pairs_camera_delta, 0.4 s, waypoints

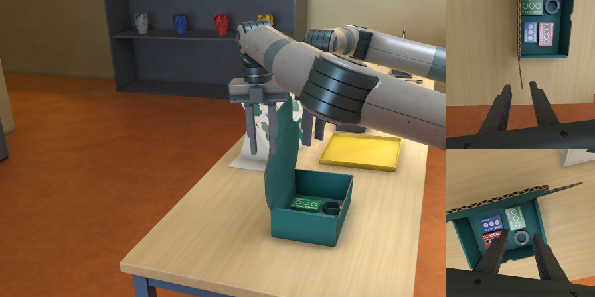R 244 -29 1404, 0 92 40, 70 -29 65, 46. L 95 0 1207, 10 93 36, 97 -1 -25, 35. Base. Camera 1511, -5 -92 -38

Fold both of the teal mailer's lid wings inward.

R: position x=+0 y=-48 z=+29 rotation rx=+0.0 ry=+21.1 rz=+6.8 grip=-6 | L: position x=+0 y=+0 z=+0 rotation rx=-0.1 ry=+0.0 rz=+0.0 | base forward=+0 left=+0 turn_left=+0.0
